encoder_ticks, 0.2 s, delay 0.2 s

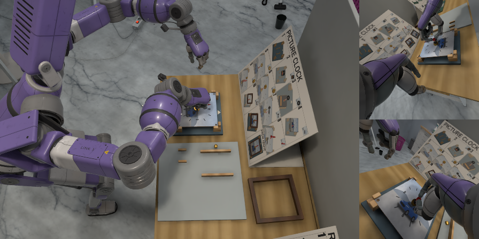R joints 140 33 -109 106 62 -59 75, 582 -40 62, 2 5 -100, 98 18 3, 2, tips 17 34 106, 18 58 108, 6 44 63, -10 42 56. L joints 113 43 -67 81 96 -69 -27, 616 151 77, 0 -1 -100, -49 87 -1, 16, tips 15 -25 125, 15 -68 125, 6 -43 74, -10 -41 66. Torso joints 304. Base. Camera 441 -651 1043, 6 50 -86, 98 -18 -4
3638,2423,809,3258,2757,1382,2905,2,17,34,106,18,58,108,6,44,63,-10,42,56,3331,2541,1282,2969,3136,1259,1742,16,15,-25,125,15,-68,125,6,-43,74,-10,-41,66,304,0,0,2048

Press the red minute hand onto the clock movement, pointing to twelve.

3634,2421,808,3259,2749,1378,2918,0,18,44,102,20,47,101,6,45,63,-10,42,56,3331,2541,1282,2969,3136,1259,1742,15,15,-26,125,14,-68,125,6,-44,75,-10,-41,66,304,0,0,2048
